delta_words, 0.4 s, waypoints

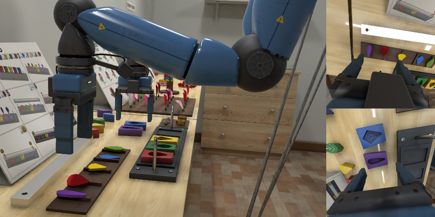R -75 236 1075, 0 100 0, 100 0 -7, 84. L -153 191 654, 0 100 0, 12 0 99, 94. Camera 1016, 1 19 98, 100 -5 0

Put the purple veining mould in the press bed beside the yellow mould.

R left 11 down 34 away 18 tipaway 0 L right 0
